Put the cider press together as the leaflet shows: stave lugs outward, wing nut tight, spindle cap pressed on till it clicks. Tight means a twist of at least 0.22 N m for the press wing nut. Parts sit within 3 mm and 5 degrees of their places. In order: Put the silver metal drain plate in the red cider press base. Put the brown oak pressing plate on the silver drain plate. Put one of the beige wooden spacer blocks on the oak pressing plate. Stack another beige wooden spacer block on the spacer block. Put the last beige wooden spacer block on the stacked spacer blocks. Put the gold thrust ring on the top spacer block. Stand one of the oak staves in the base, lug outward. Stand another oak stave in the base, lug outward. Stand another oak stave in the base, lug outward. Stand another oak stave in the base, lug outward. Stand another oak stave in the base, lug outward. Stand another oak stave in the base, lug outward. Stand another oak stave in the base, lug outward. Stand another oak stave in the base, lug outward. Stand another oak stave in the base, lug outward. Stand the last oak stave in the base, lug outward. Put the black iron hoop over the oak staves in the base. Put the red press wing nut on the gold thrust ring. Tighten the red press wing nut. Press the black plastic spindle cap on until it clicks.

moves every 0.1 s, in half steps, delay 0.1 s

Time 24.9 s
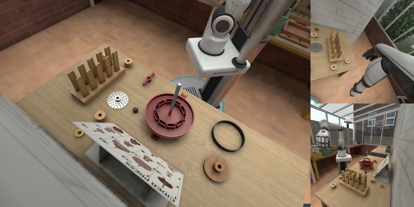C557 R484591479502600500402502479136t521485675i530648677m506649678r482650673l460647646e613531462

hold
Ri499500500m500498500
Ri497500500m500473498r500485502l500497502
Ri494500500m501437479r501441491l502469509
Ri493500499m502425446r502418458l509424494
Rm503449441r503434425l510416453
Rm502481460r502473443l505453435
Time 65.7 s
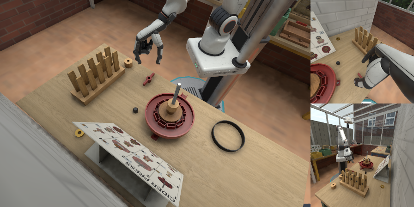C557 R503643411513590458402517506047t522519677i522614678m509562606r486557593l470556585e610531469

R457528565501494503500
R455532569501496505500
R453534570502496508500
R453536570502496508500
R455540566501496510500
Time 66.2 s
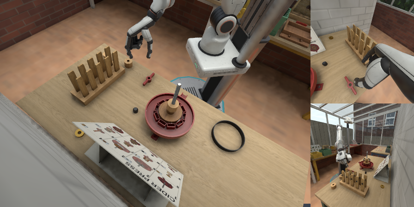C557 R490651429513590459401514501047t522519677i522614678m509562606r486557593l470556585e597530465

R453544565500496512500
R450548561500496512500
R450552559500498512500
R455560553500498512500
R465558540500498512500
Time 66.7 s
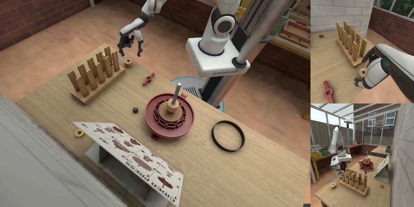C557 R475666447506591458400505496047t522519677i522614678m509562606r486557593l470556585e572535469

R482548522
R496532507
R503516499
hold
hold
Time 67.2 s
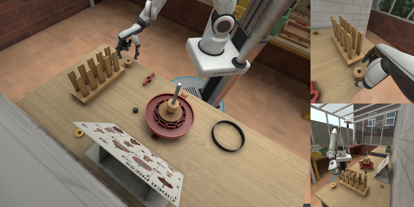C557 R473675450503591458400502496047t522519677i522614678m509562606r486557593l470556585e564539471

hold
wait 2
R503498499
R504498498
hold
hold
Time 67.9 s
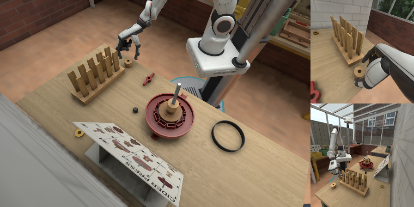C557 R473674450503591458400502496047t522519677i522614678m509562606r486557593l470556585e565538471

R500514500
R499530502
R500538500
R500534500t500504500i500497500
R502524501t500506500i500495500
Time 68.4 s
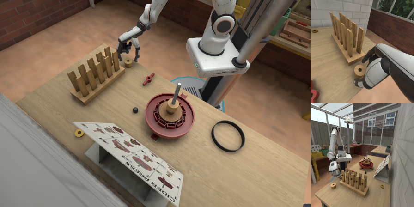C557 R473680449503591458400502496047t522519677i522614678m509562606r486557593l470556585e560541471

R502512501
R502504501t500504500i500496500
Rt500504500i500496500
Rt500504500i500496500
Rt500504500i500496500
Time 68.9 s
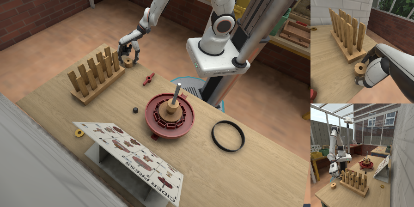C557 R473684449503591458400502496036t522527677i522607678m509562606r486557593l470556585e557543472

Rt500505500i500496500
hold
Rt500504500i500497500
Rt500504500i500497500
Rt500499500
Rt500504499i500497500m500500499l500500499
